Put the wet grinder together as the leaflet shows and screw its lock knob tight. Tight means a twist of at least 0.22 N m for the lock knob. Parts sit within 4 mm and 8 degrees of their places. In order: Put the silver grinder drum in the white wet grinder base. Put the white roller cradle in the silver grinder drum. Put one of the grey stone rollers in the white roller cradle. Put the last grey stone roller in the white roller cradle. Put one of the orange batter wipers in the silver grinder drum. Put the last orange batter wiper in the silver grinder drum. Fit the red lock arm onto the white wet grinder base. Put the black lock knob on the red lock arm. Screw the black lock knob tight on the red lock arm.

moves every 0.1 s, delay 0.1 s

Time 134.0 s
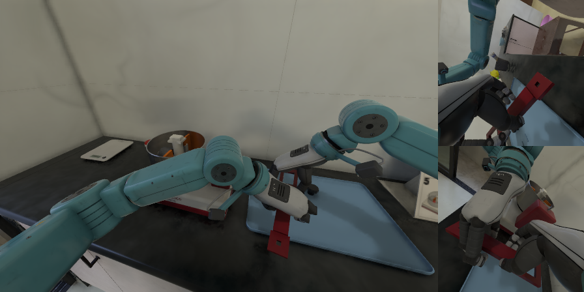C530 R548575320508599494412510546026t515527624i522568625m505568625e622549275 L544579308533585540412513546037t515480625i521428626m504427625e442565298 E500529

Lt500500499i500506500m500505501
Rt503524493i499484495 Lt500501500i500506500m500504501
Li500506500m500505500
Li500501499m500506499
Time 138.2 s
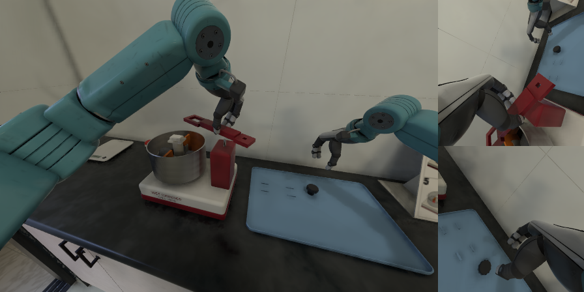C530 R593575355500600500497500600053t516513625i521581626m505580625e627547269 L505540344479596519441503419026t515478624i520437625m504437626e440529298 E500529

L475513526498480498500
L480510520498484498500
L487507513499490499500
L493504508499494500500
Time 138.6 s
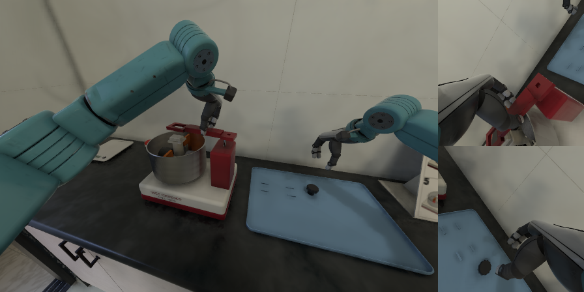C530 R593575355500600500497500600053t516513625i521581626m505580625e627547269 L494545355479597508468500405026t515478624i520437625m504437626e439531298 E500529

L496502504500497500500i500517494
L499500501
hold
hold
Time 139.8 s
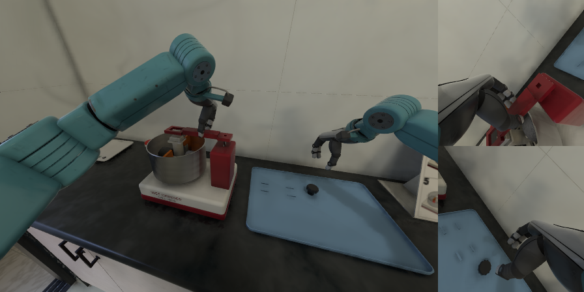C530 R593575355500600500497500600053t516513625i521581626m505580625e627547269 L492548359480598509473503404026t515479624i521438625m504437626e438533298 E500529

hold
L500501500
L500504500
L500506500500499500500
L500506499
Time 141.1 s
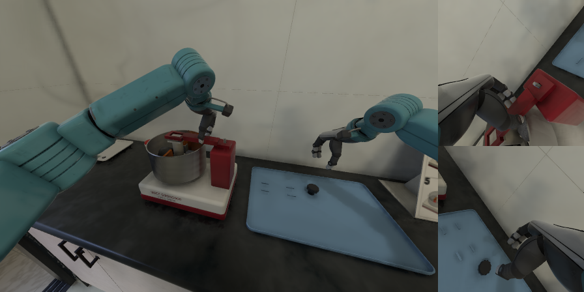C530 R593574355500600500497500600053t516513625i521581626m505580625e627547269 L492554358480598509474503403026t515479624i521438625m504437626e436535298 E500529

L500506500
L500505499
L500500500
hold
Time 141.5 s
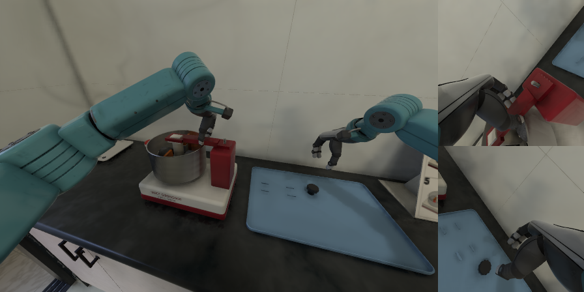C530 R593574355500600500497500600053t516513625i521581626m505580625e627547269 L491555359480598509474504403026t515478624i521438625m504437626e435536299 E500529

hold
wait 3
Rt500496500i500504500m500505500 Lt502485497i499510497m500505498
Rt500495500 L500500500t500497500i500502500m500501500
L499499500t500501500i500499500m500499500
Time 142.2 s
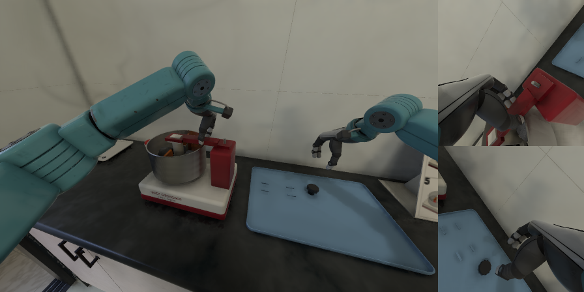C530 R593574355500600500497500600056t516512625i521583626m505583625e627547269 L491555358480598508474503403027t515479625i521437626m504437626e436536299 E500529

Lt500501500i500499500m500498500
L499499501t500502500i500498500m500498500
R500501500 L500497501t500502500i500498500m500498500
R500510499 L500489501t500506499i500490499m500491499
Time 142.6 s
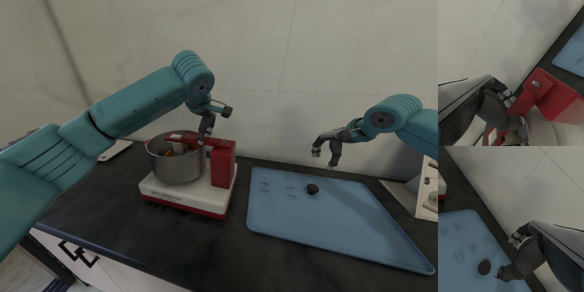C530 R593574355500600500497500600061t515509625i521585626m505585625e627547269 L491555359480598508474503403032t515481625i521435626m504434626e436536298 E500529

R501522498 L500480500t500509499i500486499m500486499
R502532498 L500469499t500506500
R502536499500501500500 L500462498t500501500m500494500
R502533499 L500464498t500497500
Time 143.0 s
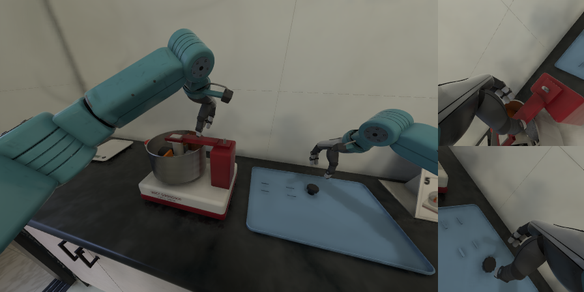C530 R594584355500600500498500600062t515508625i521585626m505585625e628550268 L491545359480598508474503403052t515489624i521422625m504421625e438531298 E500529

R502527499 L501471500
R502519499 L500481501
R502513500 L500489501
R501506500 L500495501
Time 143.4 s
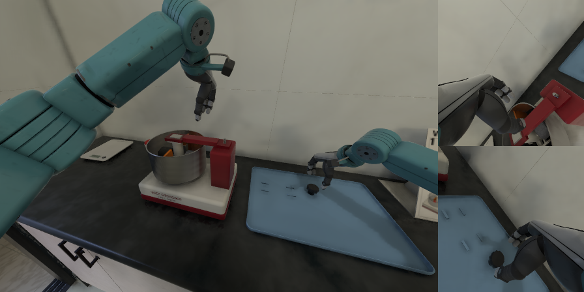C530 R594595354500600500498500600062t515508625i521585626m505585625e629554266 L491534358480598508474503403050t515486624i521421625m504421625e442524296 E500529

hold
L500500500
hold
R500502500
R500511500
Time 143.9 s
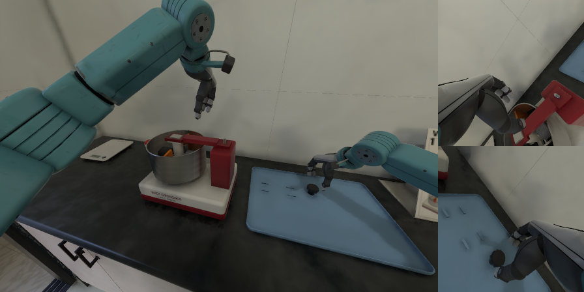C530 R595596354500600500498500600062t515508625i521585626m505585625e629555265 L491533359480598508474503403050t515486624i521421625m504421625e443523296 E500529

R499521501
R499523501
R499519500
R500513500
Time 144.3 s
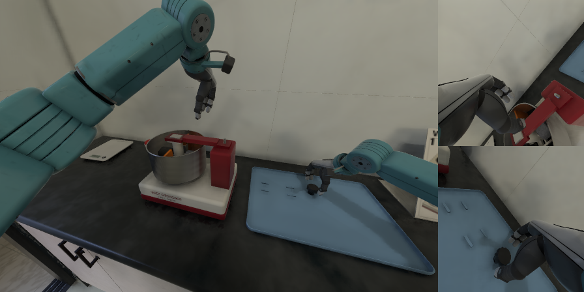C530 R594603355500600500498500600062t515508625i521585626m505585625e628557265 L491533359480598508474503403050t515486624i521421625m504421625e443523296 E500529

R501508501
hold
hold
hold
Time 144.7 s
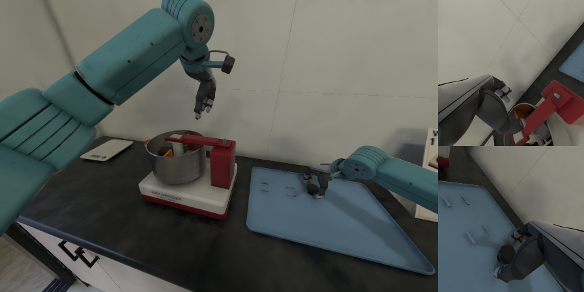C530 R595606355500600500498500600062t515508625i521585626m505585625e628558265 L491533359480598508474503403050t515486624i521421625m504421625e443523296 E500529

Rt500505500i500497500m500495500
hold
Ri500496500m500495500
Rt500504500i500496500m500495500
Ri500496500m500495500
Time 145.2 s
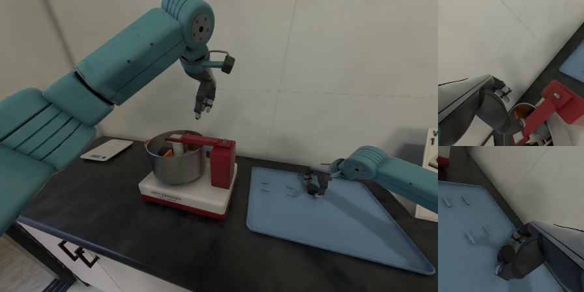C530 R595606355500600500498500600054t516513625i521582626m505581625e628558265 L491533359480598508474503403050t515486624i521421625m504421625e443523296 E500529

Rt499504500i500495500m500495500
Rt499504500i500495500m500495500
Rt500504500i500494500m500495500
Rt500505500i500494500m500495500
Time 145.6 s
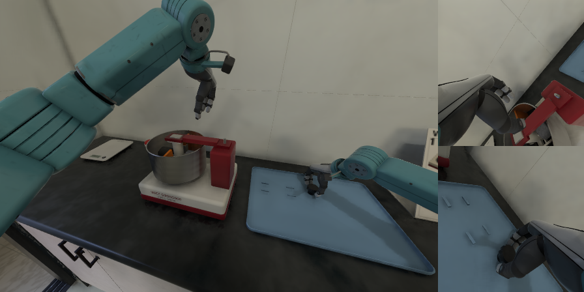C530 R595606355500600500498500600044t515517625i521576626m505575625e628558265 L491533359480598508474503403050t515486624i521421625m504421625e443523296 E500529

Rt500505500i500493500m500495500
Rt500500499i500496500m500495500
Rt501509498i500493498m500497499
Rt502520495i500488496m500495497
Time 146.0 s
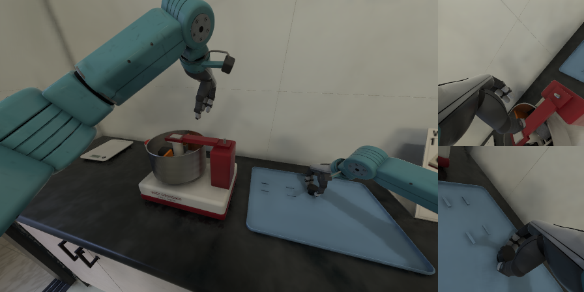C530 R595606355500600500498500600037t515518625i521571626m505570626e628558265 L491533359480598508474503403050t515486624i521421625m504421625e443523296 E500529

Rt502529492i500484495m500494497
hold
Rt502527493i499483496m500492498
Ri499483495
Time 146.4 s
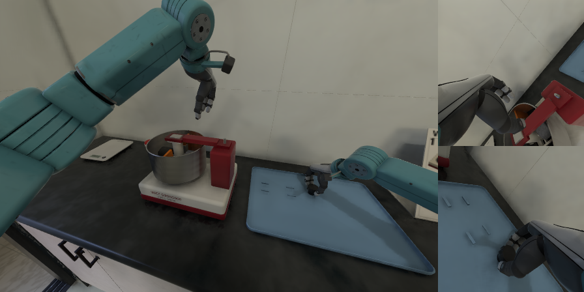C530 R595606355500600500498500600034t515521624i522570625m504569625e628558265 L491533359480598508474503403050t515486624i521421625m504421625e443523296 E500529

hold
hold
hold
R500495499 L496500495500500499500
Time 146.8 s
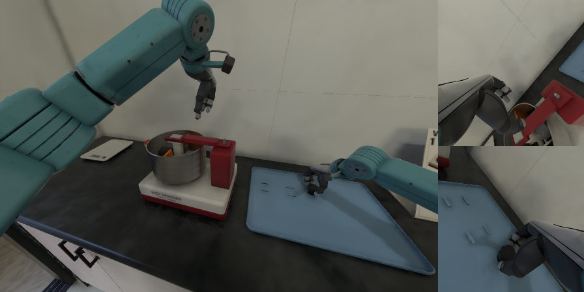C530 R595606355500600500498500600034t515521624i522570625m504569625e628558265 L491533359480598508474503403050t515486624i521421625m504421625e443523296 E500529

R500487499e501492500 L488500487499500497500e478501499
R492477499500497500500 L477499475498500495500e460498496
R478469500500492500500 L466497464496501493500e448503492
R466464500500488500500 L461497458496502492500e444505488
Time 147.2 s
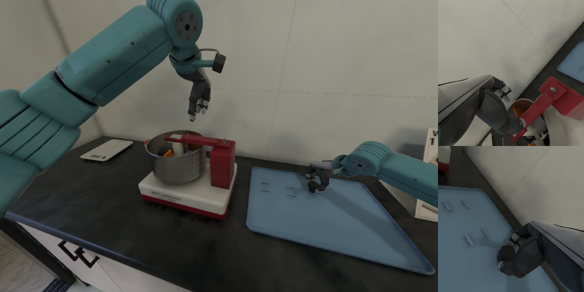C530 R594601354500600500497500600034t515521624i522570625m504569625e628556265 L486533353483598508474503403050t515486624i521421625m504421625e434523295 E500529

R460460500500485500500 L462498457496502491500e445504483
R456459499500484500500 L467499461496501492500e452502481
R454458500500483500500e490493513 L473500469496501494500e463499480
R453457501500483500500e479484525 L481500479496501496500e475499485
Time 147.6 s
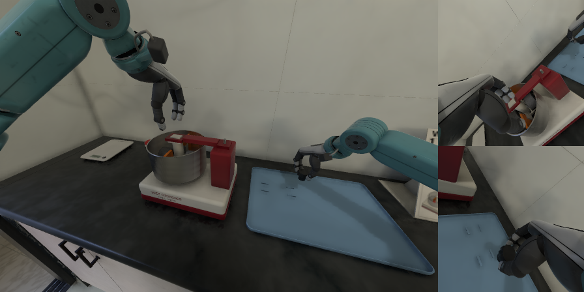C530 R577585354500600500477500597034t515521624i522570625m504569625e624552272 L472532336496600504472502404050t515486624i521421625m504421625e411525288 E500529

R453456501499483500500 L489499487
R453456500499484500500t504526493i498483495 L494500493498500499500
R454457499500484501500
R454458498500483501500
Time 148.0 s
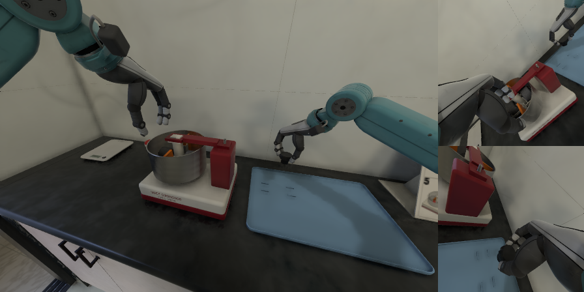C530 R557567354500600500453500588034t515521624i522570625m504569625e614544283 L466532329500600500471500404050t515486624i521421625m504421625e403525284 E500529

R453459496500483500500
R451463496500483500500
R447470498500483500500e459478517
R446479500500483500500e456481515
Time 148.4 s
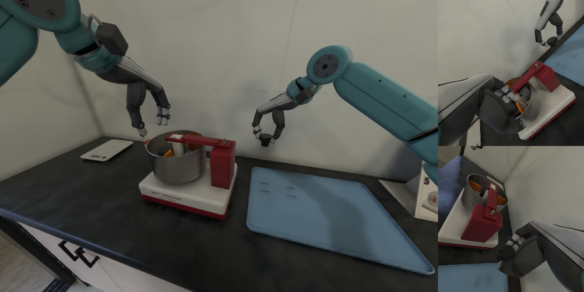C530 R537549352500600500433500574034t516521624i521570625m504569625e599536292 L466532329500600500471500404050t515486624i521421625m504421625e403525284 E500529

R450487501501485500500
R458493499501487501500
R467500499500490500500
R476502500500493500500
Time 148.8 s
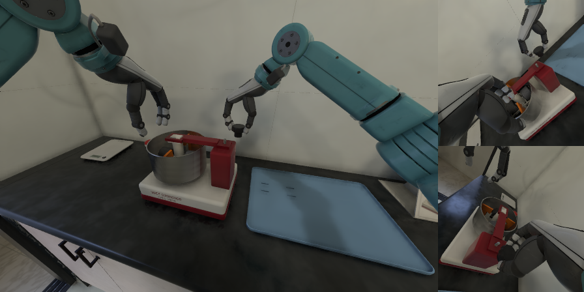C530 R516543352500600500418500557034t516521624i521570625m504569625e582530297 L466532329500600500471500404050t515486624i521421625m504421625e404525284 E500529

R484501500t501526493m501492497
R492500500501498501500
R497500500
R499500500500500500500
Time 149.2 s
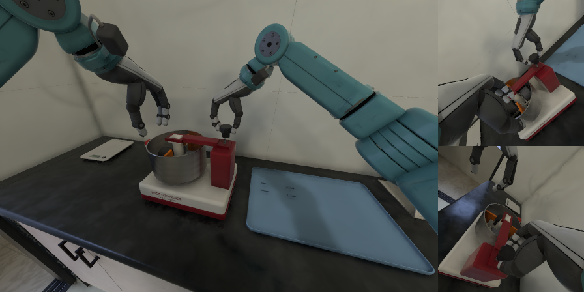C530 R508543352500600500414500551034t516521624i521570625m504569625e575529298 L466532329500600500471500404050t515486624i521421625m504421625e403525284 E500529

R500500500
hold
R500502500
R499506502
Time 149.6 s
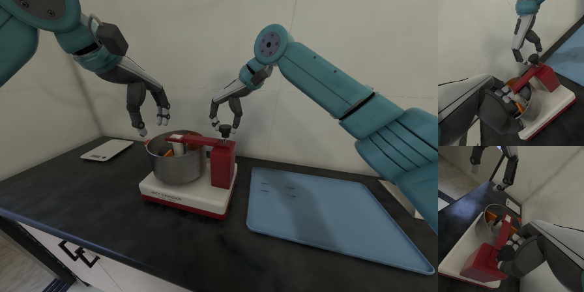C530 R508543352500600500414500551034t516521624i521570625m504569625e575529298 L466532329500600500471500404050t515486624i521421625m504421625e403525284 E500529

R498507502
R498505502
hold
hold
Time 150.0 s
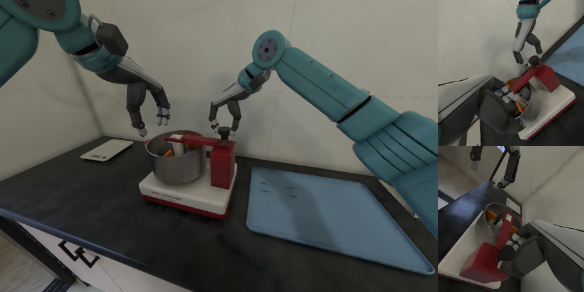C530 R507546352500600500414500551034t516521624i521570625m504569625e575531298 L466532329500600500471500404050t515486624i521421625m504421625e403525284 E500529

hold
R500501500
R500504500
R500506500
R501506500
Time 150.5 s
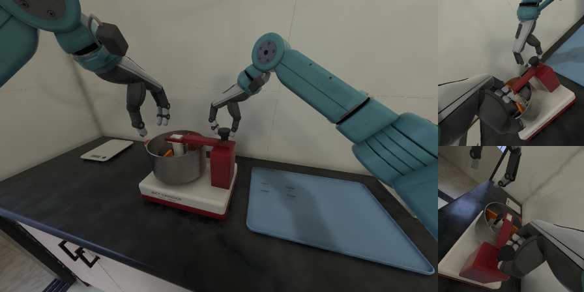C530 R507547353500600500414500551034t516521624i521570625m504569625e575531299 L466532329500600500471500404050t515486624i521421625m504421625e403525284 E500529

R500506500
R500506500
R500505500
R500500500
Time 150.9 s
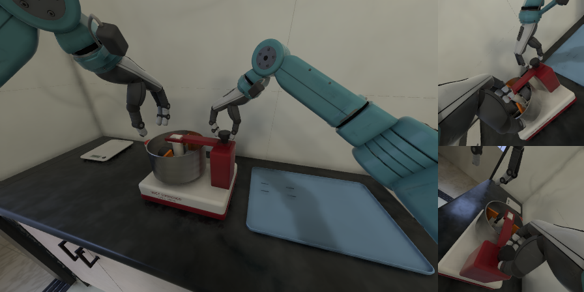C530 R508549353500600501414499551034t515521624i521570625m504569625e576533299 L466532329500600500471500404050t515486624i521421625m504421625e403525284 E500529

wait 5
Rt500516497i499490498m501495499
Rt500503500i500498500m500499500
Rt500499500i500501500m500501500
Rt500499500i500501500m500502500
Rt500499500i500502500m500502500
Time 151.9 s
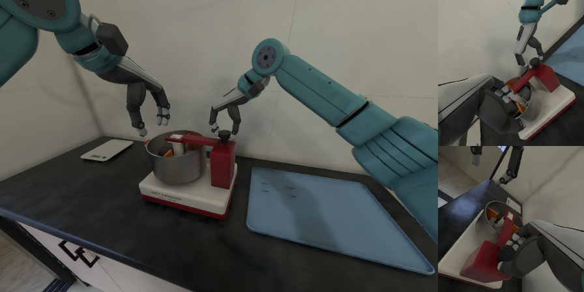C530 R508548353500600500414500551037t515519624i521571626m504570625e576533299 L466532329500600500471500404050t515486624i521421625m504421625e403525284 E500529

Rt500498500i500502500m500502500
Rt500493500i500508500m500508500
Rt500490500i500511500m500511500
Rt500493500i500509500
Rt500497500
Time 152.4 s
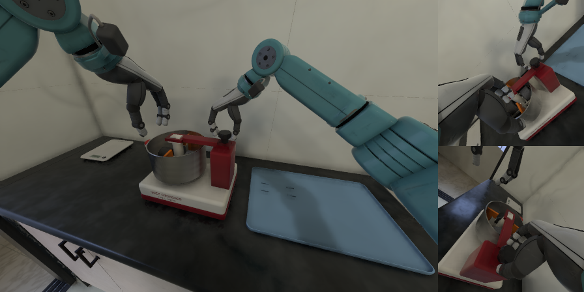C530 R508549353500600500414500551051t515513624i521579626m504578625e576533299 L466532329500600500471500404050t515486624i521421625m504421625e403525284 E500529

hold
hold
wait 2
R507497499
R515495499
